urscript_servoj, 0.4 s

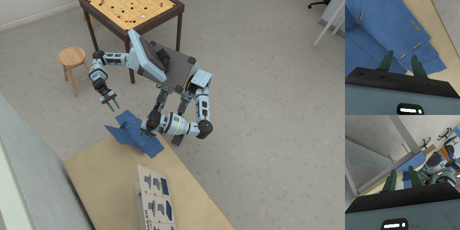R joints 68 76 -31 128 110 -50 -9, 457 -216 880, 29 78 -55, -78 53 34, 33. L joints 123 33 -72 104 -94 90 -99, 546 94 905, 20 -24 -95, -17 95 -27, 49. Torso joints 280. Base. Camera 1119 544 2251, -50 -23 -83, -48 88 4
servoj([1.1919, 1.3179, -0.5421, 2.2258, 1.9194, -0.8652, -0.1568]) # right
rq_move(179) # right
servoj([2.1473, 0.5786, -1.2613, 1.8078, -1.6346, 1.5661, -1.7289]) # left
rq_move(142) # left
set_torso([0.280])
set_base([0.000, 0.000, 0.0000])

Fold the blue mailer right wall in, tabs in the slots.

servoj([1.1479, 1.3590, -0.5560, 2.2477, 1.9321, -0.7764, 0.0438]) # right
servoj([2.1398, 0.5275, -1.2315, 1.6112, -1.5045, 1.6159, -1.6431]) # left
rq_move(147) # left
